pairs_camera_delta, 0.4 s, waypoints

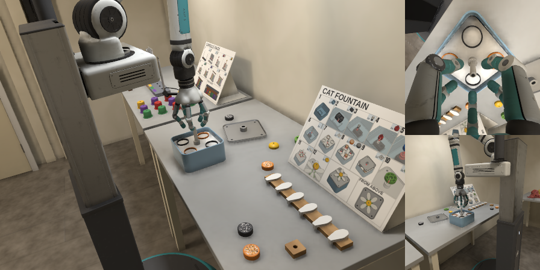R -36 -48 1269, 14 88 45, 97 -22 13, 60, tips 0 -38 147, 36 -12 147, 22 31 147, -22 31 147, -36 -12 147. Base. Camera 686, -14 -88 -45

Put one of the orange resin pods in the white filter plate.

position x=+69 y=+49 z=-121 rotation rx=+0.4 ry=+3.7 rz=+1.8 grip=-1 thumb thumb_x=+0 thumb_y=+0 thumb_z=+0 index index_x=+0 index_y=+0 index_z=+0 middle middle_x=+0 middle_y=+0 middle_z=+0 ring ring_x=+0 ring_y=+0 ring_z=+0 little little_x=+0 little_y=+0 little_z=+0 | base forward=+0 left=+0 turn_left=+0.0
